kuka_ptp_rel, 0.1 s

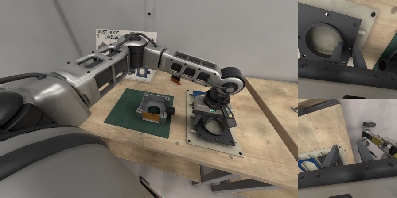R joints 112 65 -93 119 -74 100 125, 362 -265 177, 0 0 -100, -94 -34 0, 48. L joints 92 14 -99 93 -89 82 -80, 418 1 34, 0 0 -100, -36 93 0, 27. Torso joints 428. Base. Head 35 45. Camera 106 47 401, 58 41 -71, 58 -82 0

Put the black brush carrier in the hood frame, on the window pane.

R: PTP_REL {A1 -0.03, A2 -0.10, A3 -0.02, A4 -0.11, A5 -0.01, A6 -0.01, A7 -0.02}
L: PTP_REL {A1 1.29, A2 2.21, A3 0.94, A4 1.76, A5 1.18, A6 1.24, A7 -0.49}
L: GRIP(16.7)
